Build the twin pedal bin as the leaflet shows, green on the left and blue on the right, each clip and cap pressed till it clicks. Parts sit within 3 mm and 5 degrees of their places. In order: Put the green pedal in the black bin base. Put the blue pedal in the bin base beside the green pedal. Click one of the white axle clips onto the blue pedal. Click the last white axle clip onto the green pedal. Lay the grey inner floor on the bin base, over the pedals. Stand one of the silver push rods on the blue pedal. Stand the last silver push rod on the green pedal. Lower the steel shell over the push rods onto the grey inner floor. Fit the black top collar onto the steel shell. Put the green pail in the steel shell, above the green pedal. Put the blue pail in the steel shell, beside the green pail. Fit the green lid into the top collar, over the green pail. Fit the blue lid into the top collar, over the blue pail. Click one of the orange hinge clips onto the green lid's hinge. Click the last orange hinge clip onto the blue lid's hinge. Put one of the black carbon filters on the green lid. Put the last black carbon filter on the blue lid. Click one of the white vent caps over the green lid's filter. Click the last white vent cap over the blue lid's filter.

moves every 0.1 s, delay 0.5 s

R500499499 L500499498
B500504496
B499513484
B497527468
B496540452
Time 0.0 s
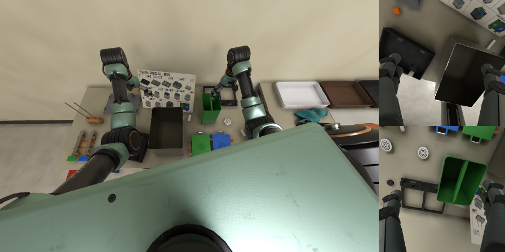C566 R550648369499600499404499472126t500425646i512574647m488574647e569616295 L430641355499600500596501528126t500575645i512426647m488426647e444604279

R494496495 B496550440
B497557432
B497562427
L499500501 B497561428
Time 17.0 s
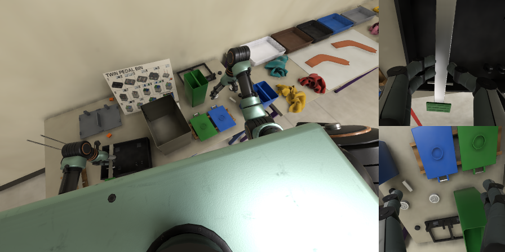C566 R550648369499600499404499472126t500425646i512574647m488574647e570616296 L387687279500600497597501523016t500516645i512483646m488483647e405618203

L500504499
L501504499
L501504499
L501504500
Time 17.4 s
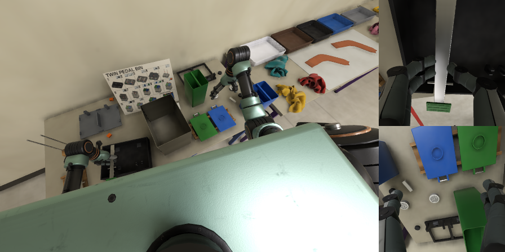C566 R550648369499600499404499472126t500425646i512574647m488574647e570616296 L387690279501600495597500523016t500516645i512483646m488483647e406619205

L501504500
L500505499499500500500
L500505499
L500505499
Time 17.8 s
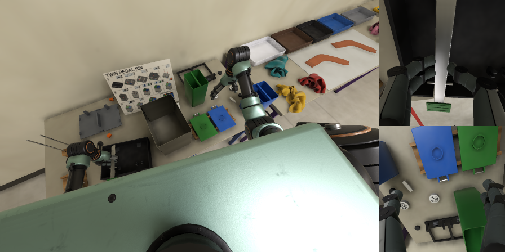C566 R550648369499600499404499472126t500425646i512574647m488574647e570616296 L387693279501600495597500523016t500516645i512483646m488483647e408620206

L500504499
L500503499
hold
hold
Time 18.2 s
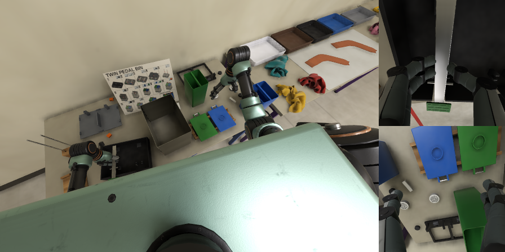C566 R550648369499600499404499472126t500425646i512574647m488574647e570616296 L387695279501600494597500523016t500516645i512483646m488483647e409620207

hold
hold
hold
L501499499
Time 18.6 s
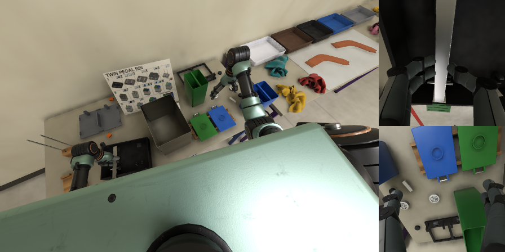C566 R550648369499600499404499472126t500425646i512574647m488574647e570616296 L387697279501600494597500523016t500516645i512483646m488483647e410621208

L501500499
L501502499
L500502499501500501500
L500502499
L500502499
L500502499
L500502499
